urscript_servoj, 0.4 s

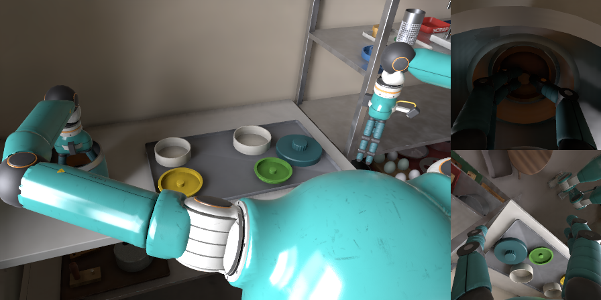R joints 105 90 -52 129 113 -100 -72, 377 -251 986, 0 0 -100, -76 64 0, 126, tips 0 -75 146, 12 74 147, -12 74 147. L joints 86 93 -61 79 -82 87 -78, 521 515 871, 0 1 -100, 6 -100 -1, 11, tips 0 14 144, 12 -14 146, -12 -14 146. Torso joints 384. Base. Camera -294 301 1534, 78 -18 -60, -21 -98 2
servoj([1.8389, 1.5741, -0.9005, 2.2464, 1.9759, -1.7464, -1.2586]) # right
rq_move(0) # right
set_thumb([0.000, -0.075, 0.146]) # right
set_index([0.012, 0.074, 0.147]) # right
set_middle([-0.012, 0.074, 0.147]) # right
servoj([1.4979, 1.6149, -1.0574, 1.3704, -1.4371, 1.5224, -1.3601]) # left
rq_move(233) # left
set_thumb([0.000, 0.014, 0.144]) # left
set_index([0.012, -0.014, 0.146]) # left
set_middle([-0.012, -0.014, 0.146]) # left
set_torso([0.384])
set_base([0.000, 0.000, 0.0000])

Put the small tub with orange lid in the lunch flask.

servoj([1.8395, 1.5729, -0.9006, 2.2457, 1.9758, -1.7471, -1.2580]) # right
servoj([1.4943, 1.6135, -1.0576, 1.3710, -1.4380, 1.5186, -1.2639]) # left
rq_move(255) # left
set_thumb([0.000, -0.006, 0.135]) # left
set_index([0.012, 0.001, 0.140]) # left
set_middle([-0.012, 0.002, 0.140]) # left
set_base([0.000, 0.000, 0.0001])
